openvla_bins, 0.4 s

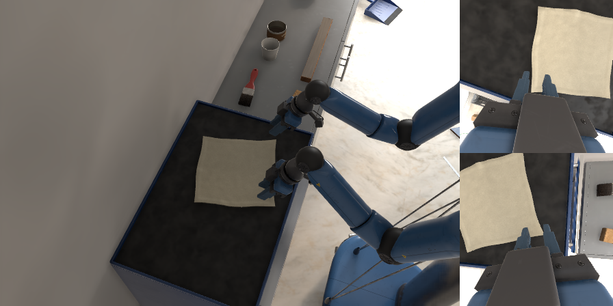R 153 -87 1443, -49 43 76, 15 -82 56, 30. L 103 115 1303, -49 43 76, 14 -82 56, 30. Camera 2212, 0 -55 -84

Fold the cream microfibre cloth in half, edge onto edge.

137 159 142 134 98 134 80 160 131 164 136 96 136 80
